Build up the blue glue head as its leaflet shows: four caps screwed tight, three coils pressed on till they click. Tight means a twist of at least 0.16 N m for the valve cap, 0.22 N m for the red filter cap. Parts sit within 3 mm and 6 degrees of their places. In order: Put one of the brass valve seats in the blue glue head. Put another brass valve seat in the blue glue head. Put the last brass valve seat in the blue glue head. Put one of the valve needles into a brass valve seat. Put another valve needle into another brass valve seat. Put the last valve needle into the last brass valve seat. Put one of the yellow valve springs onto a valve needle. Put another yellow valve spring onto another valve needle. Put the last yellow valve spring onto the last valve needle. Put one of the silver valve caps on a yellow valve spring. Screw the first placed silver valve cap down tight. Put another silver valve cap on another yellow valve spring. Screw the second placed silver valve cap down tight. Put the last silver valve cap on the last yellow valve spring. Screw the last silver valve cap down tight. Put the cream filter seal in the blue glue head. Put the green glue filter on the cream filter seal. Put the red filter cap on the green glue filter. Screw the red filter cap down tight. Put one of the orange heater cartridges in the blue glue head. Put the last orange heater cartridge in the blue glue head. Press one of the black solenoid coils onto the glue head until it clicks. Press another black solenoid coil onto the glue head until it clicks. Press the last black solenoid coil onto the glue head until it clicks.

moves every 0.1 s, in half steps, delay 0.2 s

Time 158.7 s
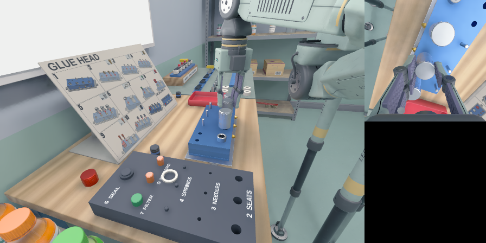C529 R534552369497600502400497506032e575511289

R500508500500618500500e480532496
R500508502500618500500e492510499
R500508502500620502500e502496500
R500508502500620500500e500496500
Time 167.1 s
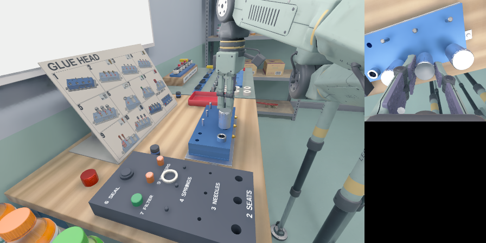C529 R535553369500600500575500566032e569515289

R500498502500616500500e504492500
R500498502500618500500e500498500
R500498502500618500500e496504500
R500498502500618500500e502496500
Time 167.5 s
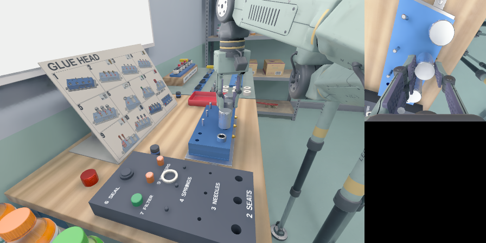C529 R534553369500600500599500483032e570515289

R502498502500616500500e504494500
R502498502500616500500e498502500
R502498502500618498500e496502500
R502498502500616498500e502496498
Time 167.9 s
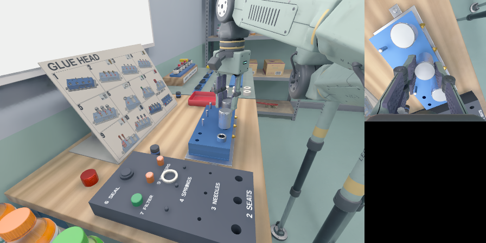C529 R534554369499600500548500412032e569516289

R502500502500620498500e502494500
R502498502500620500500e490510501
R502498502500618500500e480526500
R500498502500614498500e464544502
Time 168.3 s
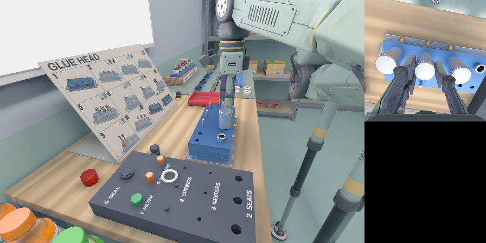C529 R534554369500600500462500408032e569517289

R500498500500578498500
R500498500500530500500
hold
hold
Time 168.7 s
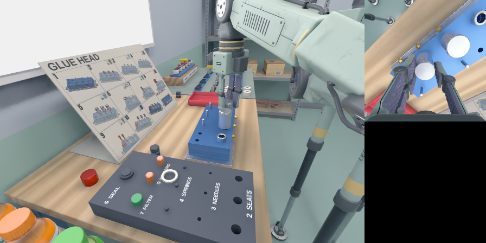C529 R534554369500600500412500452032e563524290

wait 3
R500496500
hold
hold
R500496500500500500514
R500496500500500500509
hold
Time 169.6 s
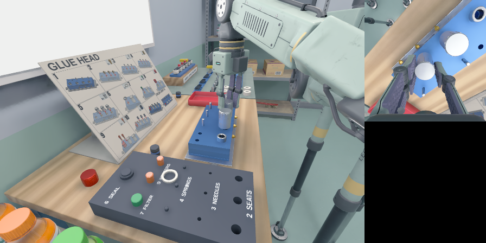C529 R534554369500600500412500453033e563524290

hold
R500502500500482500500e512486498
R502502500500436500500e537454496
R502500500500398500500e555430499
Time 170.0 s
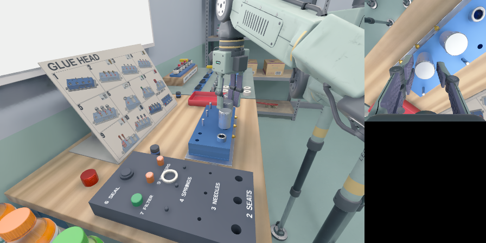C529 R534553369500600500415500448041e564522289

R502498500500384500500e560426501
R500498500502384500500e559428509
R500500500502384500500e539456507
R500500498500384500500e514488502
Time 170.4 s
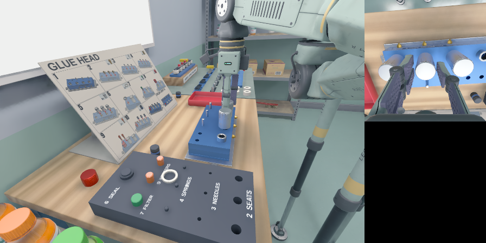C529 R534553369500600500481500402041e576506291

R500500500500384500500e498504500
R502500500500384500500e498504498
R502500500500382500500e500500500
R500500500500384500500e498502500
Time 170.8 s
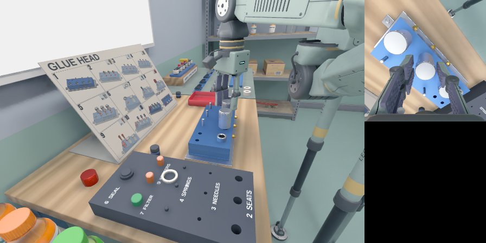C529 R534553369500600500565500424041e578505291

R500500502500382500500e498502500
R500500502500384500500e500498500
R500500500500382500500e496504500
R500500500500380500500e496504500
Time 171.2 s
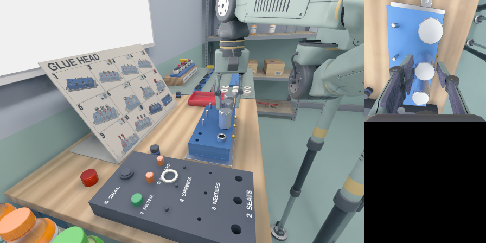C529 R535553369500600500600500502041e578505291

R500500502500384500500e502496502
R500500502500382500500e498500500
R498500500500382500500e496504500
R498500500500384500500e502496500
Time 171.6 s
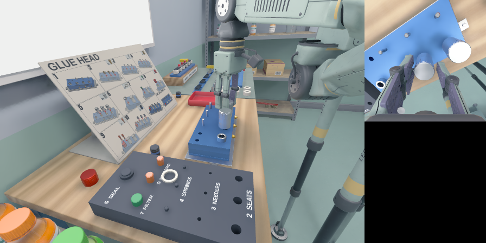C529 R535553370500600500560500580041e577505291

R500500500500382500500e498502500
R500500500500384500500e496504500
R498500500500384500500e502498500
R498500500500384500500e500500498
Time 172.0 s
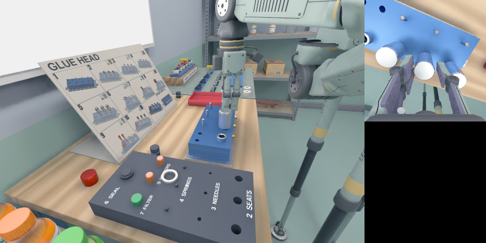C529 R534553370500600500475500597041e577505291

R498500500500384500500e499504496
R500500500500382500500e500500500
R500500500500384500500e504496500
R500500500500400500482e502498500
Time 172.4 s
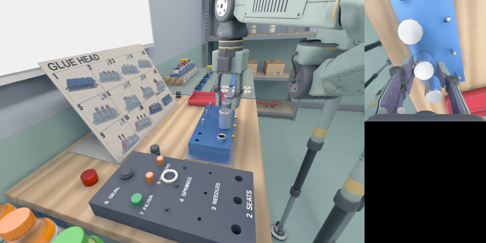C529 R534553370500600500409500541041e577505291

R500500500500448500500
R500500500500486500500
hold
hold
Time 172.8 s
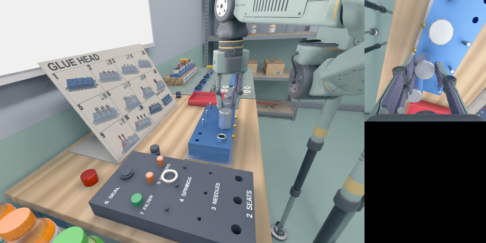C529 R534553369500600500400500496033e578504291

hold
R498500500500520502500
R500500500500566500500
R500500502500604500500
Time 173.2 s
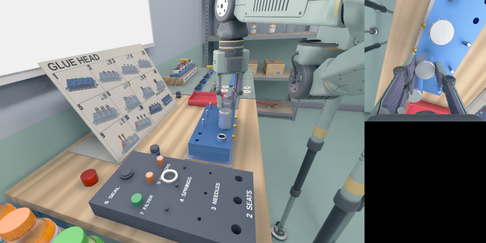C529 R534553369500600500400500502032e577505291

R500500502502616500500e463550493
R500500502502616500500e490516499
R500500502500620500500e498502500
R500500502500620500500e498502500
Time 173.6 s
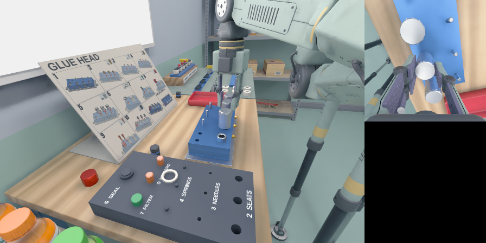C529 R534553369500600500433500574032e570515289

R500498502500618500500e502496500
R500498502500620500500e504494500
R500498502500618500500e500498500
R500498502500618500500e496502500
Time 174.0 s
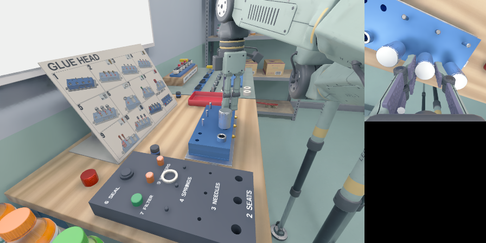C529 R534553369500600500517500599032e570514289

R500498502502618500500e496506500
R500500502502620500500e498506500
R500500502500620500500e496504500
R500500502500618500500e498500502
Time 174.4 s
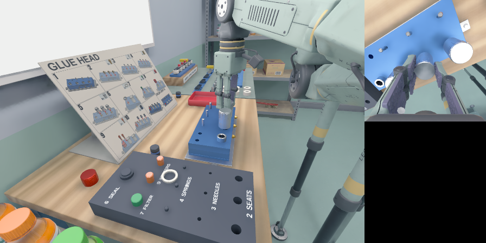C529 R534554369500600500588500548032e569516289

R500498502500618500500e504496499
R500498502500620500500e504494500
R500498502500618498500e502496498
R500498500500616498500e498502500
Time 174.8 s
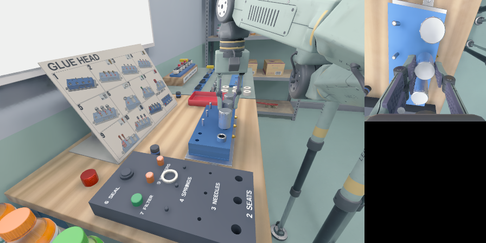C529 R534554369500600500592500461032e570515289

R500498500500620500500e504496500
R500498500500620500500e504494500
R500498500500620500500e500498500
R500498500500616500500e496504500
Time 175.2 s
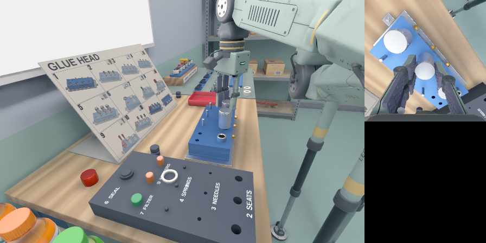C529 R534554369500600500527500404032e570515289

R500498500500618500500e490512501
R500498500500618500500e486518500
R498498502500616500500e476528501
R498498502500600500500e467536504
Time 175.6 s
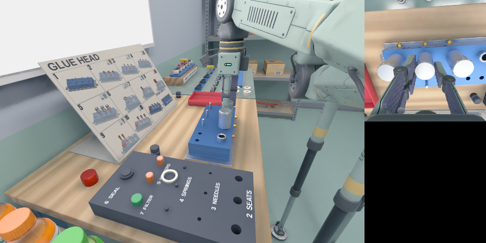C529 R534554369500600500442500418032e568518289

R498498502500552500500
R498498500500516500500
hold
hold
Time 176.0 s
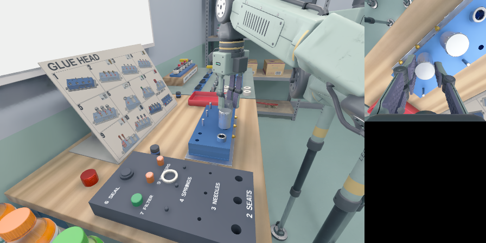C529 R534554369500600500412500453032e564523289

R498498500500498500514
R498498500500498500509
hold
R500500502500500500500
R502500500500484500500
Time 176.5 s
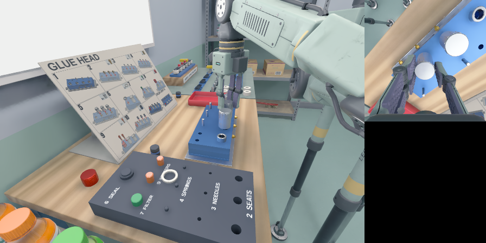C529 R534554369500600500412500453039e563523289

R500500500500440500500e531460498
R500500500500404500500e551436498
R502498498500392500500e558430503
R502500498500394500500e555432509
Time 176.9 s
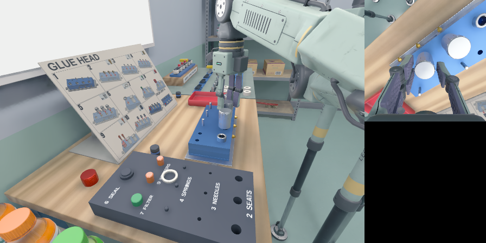C529 R534554369500600500430500428041e569515289

R502500500502390500500e543448509
R502500500502392500500e520482502
R500500500500390500500e508492501
R500500500500394500500e502498500
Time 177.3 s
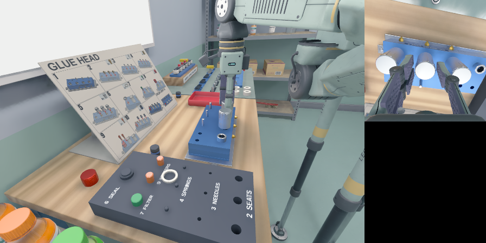C529 R534554369500600500506500400041e578505291

R502500500500392500500e496506498
R502500500500408500482e488516497
R500500500500454500500
R500500500500486500500
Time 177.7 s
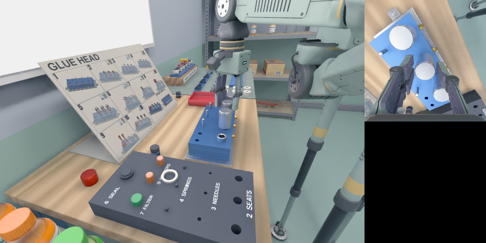C529 R535554369500600500576500435041e577506290

R500500500
hold
hold
R500500500500516500500
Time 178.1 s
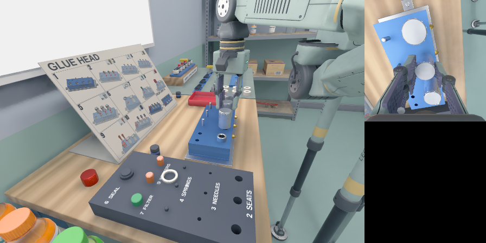C529 R534554369500600500584500446032e577506290

R500500500500552500500
R500500500500582500500e455556492
R500500500500594500500e472534497
R500502500500594500500e494506501
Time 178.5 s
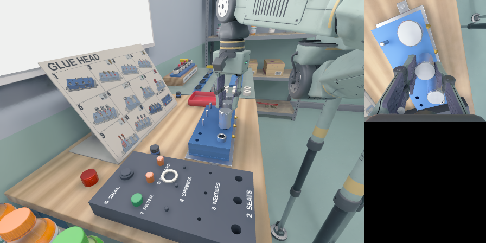C529 R534554369500600500567500425032e571513289

R498502500500594500500e498502502
R498502500500594500500e496502503
R498502502500592500500e500496502
R498502502500588500500e492506501
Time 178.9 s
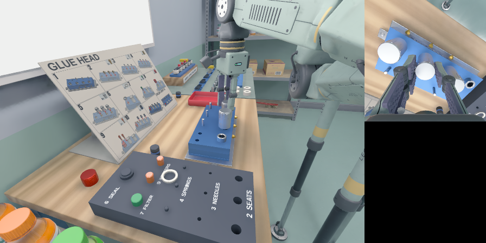C529 R534554369500600500501500400032e570515289

R498502502500566500500
R498500502500542500500
hold
hold
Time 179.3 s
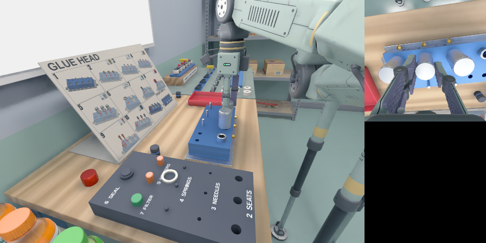C529 R534554369500600500449500414033e567518289

R498500502502502502515
R498500502502502500509
hold
R500500500500500500500
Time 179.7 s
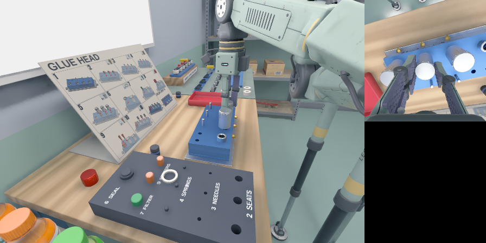C529 R534554369500600500444500417035e567519289

hold
R500482500e504486502
R500458498500498500500e507472505
R494454487500472500500e524462505
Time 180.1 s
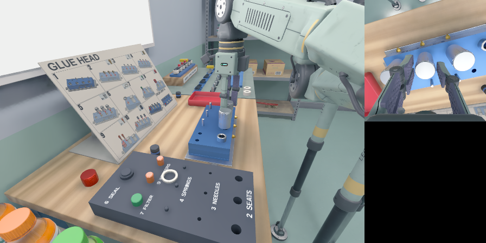C529 R534553369500600500444500417041e567518289

R485468476500438500500e544456501
R479482471500414500500e556450501
R476494469500404500500e556452503
R474500467500402500500e536478500
